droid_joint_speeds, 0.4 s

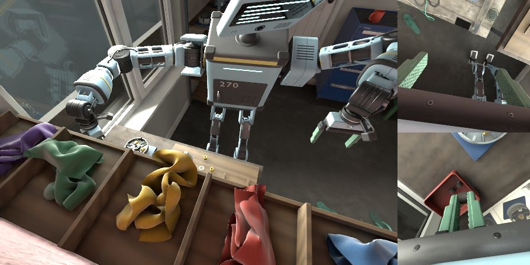R joints 126 70 -117 70 -80 82 -143, 486 -595 973, 0 1 -100, 63 77 0, 13. L joints -10 127 36 110 120 -80 38, 433 340 1121, 0 0 -100, 0 -100 0, 110. Torso joints 458. Base. Camera 940 -54 1685, -63 -12 -76, -18 98 -1

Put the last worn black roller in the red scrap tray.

[-0.44, -0.45, 0.11, -1.17, 0.31, -0.06, -0.71, 0.91, 0.00, 0.00, 0.00, 0.00, 0.00, 0.00, 0.00, 0.00, 0.000, 0.000, 0.000, 0.000]
